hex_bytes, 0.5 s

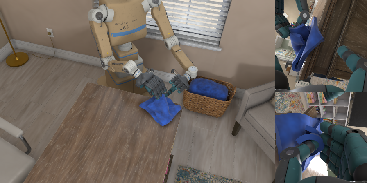R 145 1280 1172, 74 37 -56, 28 -93 -24, 0, tips 0 -15 180, 43 8 184, 14 8 184, -14 8 184, -43 8 184. L 225 1381 1269, -72 11 -69, -23 89 39, 150, tips 0 55 180, 43 -121 168, 14 -121 168, -14 -121 168, -43 -121 168. Camera 2145, 0 73 68, 100 0 0

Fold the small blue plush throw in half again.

7F78647907C98119C2FFF80080080080080080080080080080080080080080080080080080180080080009C800800800800800800800800800800800800800800800
